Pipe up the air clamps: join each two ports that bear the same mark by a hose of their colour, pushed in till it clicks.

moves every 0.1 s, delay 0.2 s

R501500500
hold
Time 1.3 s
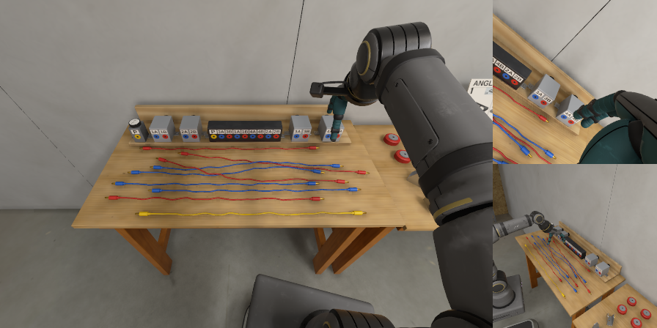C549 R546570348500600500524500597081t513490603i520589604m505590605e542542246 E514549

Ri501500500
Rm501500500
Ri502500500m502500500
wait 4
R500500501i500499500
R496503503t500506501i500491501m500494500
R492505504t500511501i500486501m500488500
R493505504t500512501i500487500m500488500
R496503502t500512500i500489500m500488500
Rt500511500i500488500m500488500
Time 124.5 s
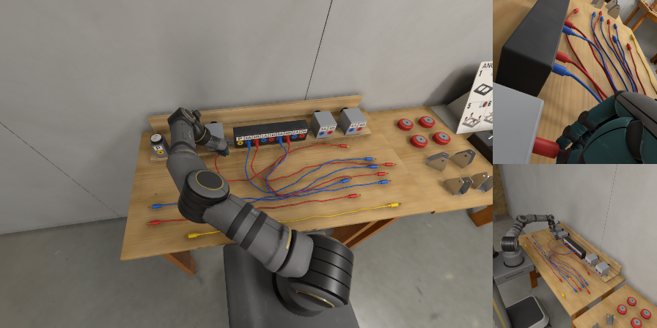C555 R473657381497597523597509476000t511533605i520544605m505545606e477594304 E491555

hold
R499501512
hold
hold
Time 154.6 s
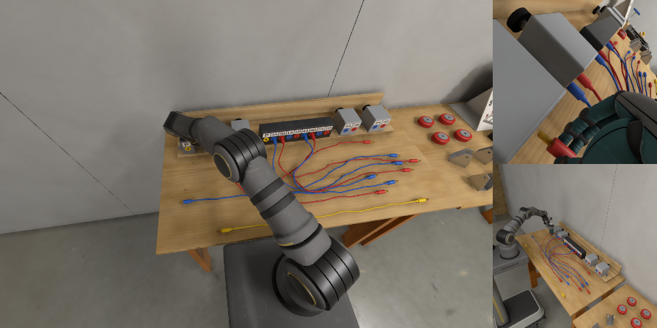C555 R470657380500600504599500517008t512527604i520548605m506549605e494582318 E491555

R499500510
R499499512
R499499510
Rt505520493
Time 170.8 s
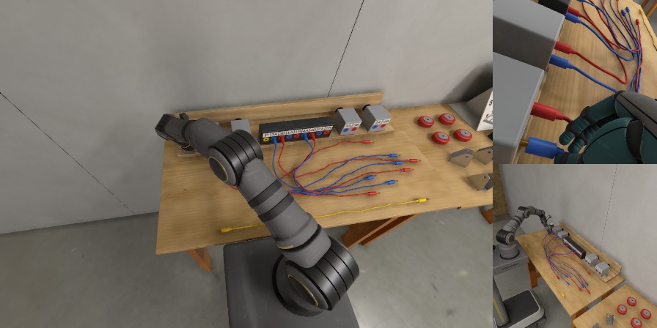C555 R462657377488594532596519479007t512530605i520549605m506550606e493578314 E491555

R500499501500501500500t500500499i500494500m499498499
R500499502i500494499
R500499503i500494499
R500499504t501507498i499496499m500494498
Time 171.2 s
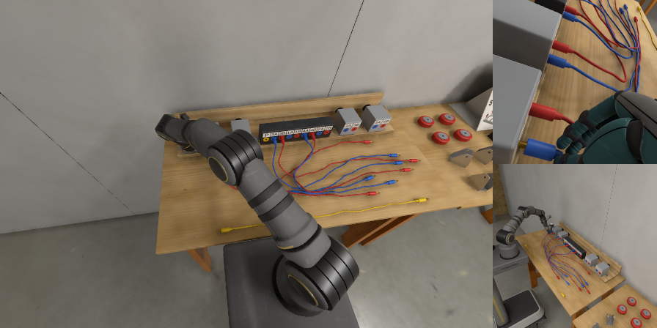C555 R462657377488594533596519478005t512528605i520544606m506548606e492579314 E491555

R499499506t501508498
R499500509t502509498m500494498
R499501512i499496499
R499500515
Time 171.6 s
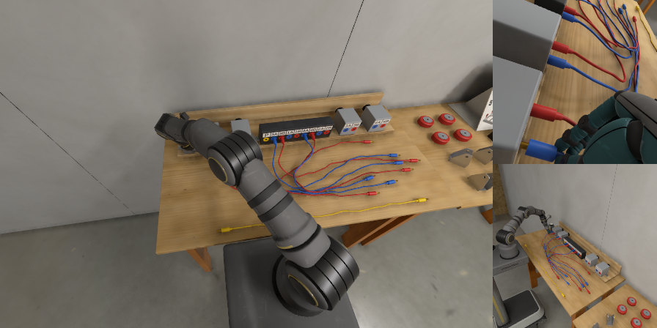C555 R461657378489594532596519478002t511529604i520542606m505546606e492579315 E491555

R499500516m499494498
R499502514
Rt507507498i498493497
R499502509t509508498m500492496
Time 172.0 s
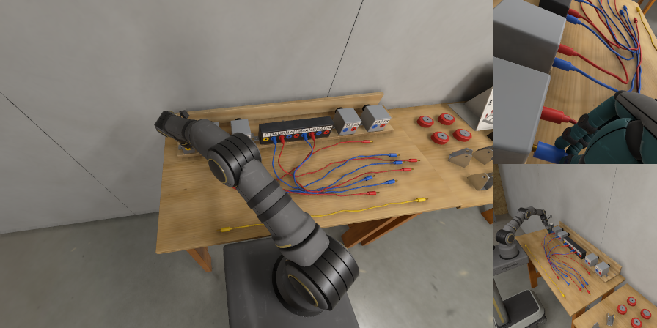C555 R461657381489594532596519478001t505532603i521544606m505547607e492583317 E491555

hold
Rt510505500i498494498m500493497
hold
hold
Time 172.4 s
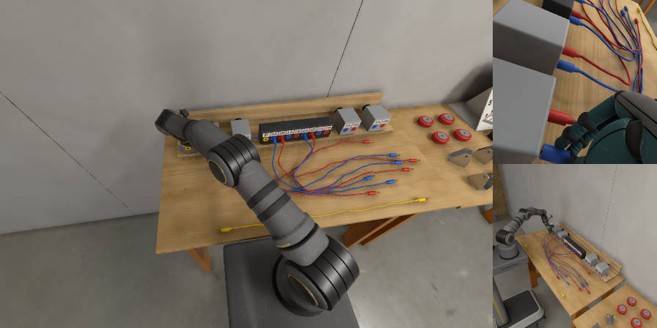C555 R461657381489594532596519478000t502533602i521544606m506548607e491584317 E491555

R500501504t511503500i499496498m499495497
R501500500t510497501i500503499m500500498
R502500498500500500500t510492502i501510500m500505499
Rt510491502i499511500m500506499
R502500496500500500500t510491502i499508500m500506500
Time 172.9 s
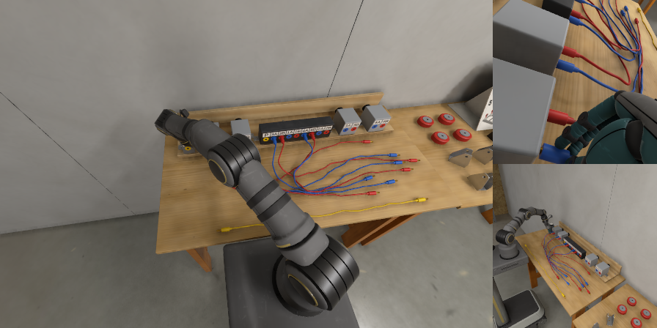C555 R461657381489594532596519478002t504532602i521546605m506549606e492582316 E491555

R501501491i499503500
R501500489501500501500t501499500m500501500
hold
Rt499501500
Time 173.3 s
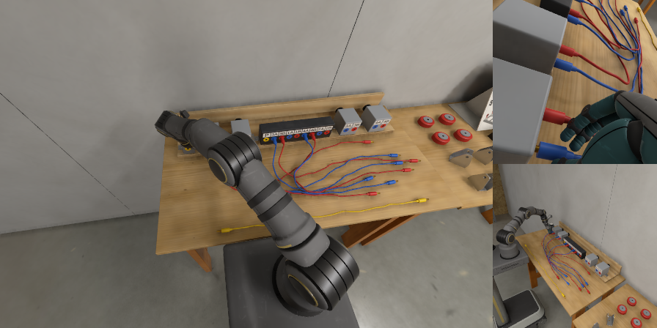C555 R461657378489594532596519478019t514523605i520555606m506555605e492579314 E491555

hold
hold
R501501500500499500500t499502500i500497500m500498500
R501502499t500505500i500494500m500495500
Rt500505500i500494500m500495500
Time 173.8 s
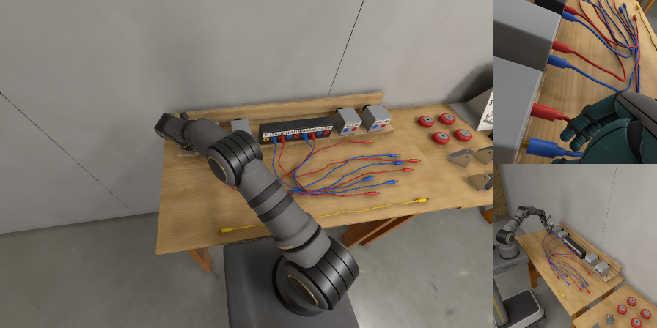C555 R461657377488594533595520478017t513525605i520554606m506554605e492578314 E491555

R501501500t500505500i500493500m500495500
Rt500505500i500493500m500494500
Rt500505500i500493499m500494500
Rt500500499i500492498m500493499
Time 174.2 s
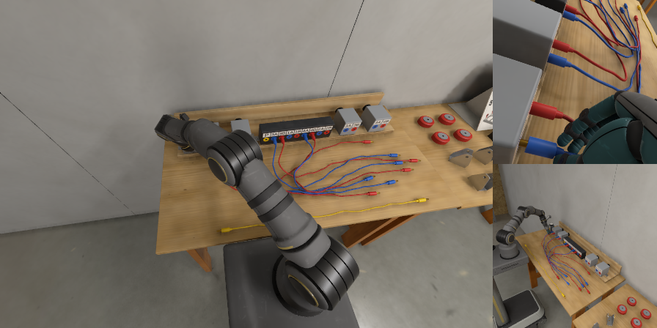C555 R461658377488594533596520479007t513529605i520547606m506550606e492578314 E491555

Rt500500499i499498499m499492499
Rt501511497i498495498m499494497
R500499502500501500500
R499499504
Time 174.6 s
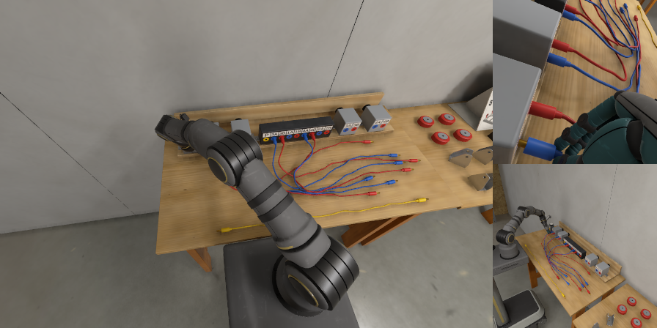C555 R461658377488594533596520479003t513528605i520542605m506545606e492578314 E491555

R500499505
R500499507
R500499510
R499500513
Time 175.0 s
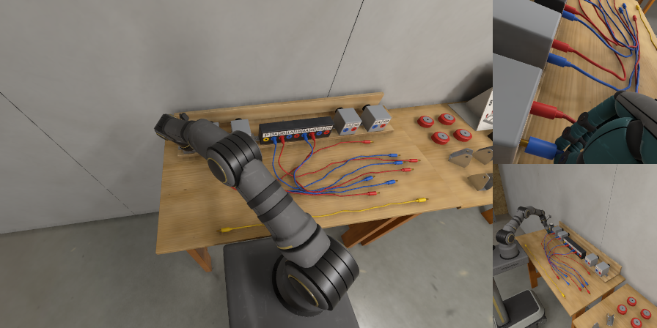C555 R461657377488594533596520478002t512530605i521543606m506547606e492579315 E491555

R499500515
R499500517
R498500518
hold
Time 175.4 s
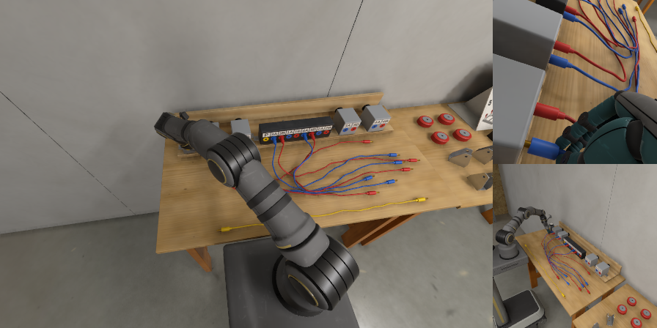C554 R461657380489594532596519477002t511531605i520544606m506548606e491582317 E491555

hold
Rt509507498i497492497
R499502506t509508498m499491496
Rt510509498i497491497
hold
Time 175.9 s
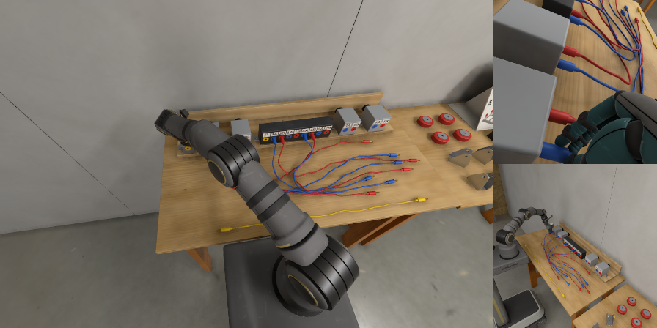C555 R460657381489594532596519478001t504534603i521546606m506549607e491584317 E491555

R500501502t510505499i498495498m500494497
R501500499500500500500t509496501i500503499m500500498
R502500498t509491501i500508499m500505498
R501500498t509490502i500509500m499505499
R502500495t509491501i499507499m499505499e504493500
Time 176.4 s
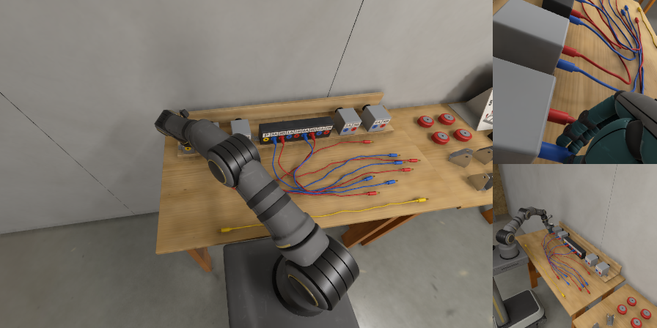C555 R461657380489594532596519478004t505533603i521548606m506550606e492583316 E491555

R502500491t503496501i499502500m500502500
R502499491t500499500
Rt499501500m500499500
R501500498t499501500
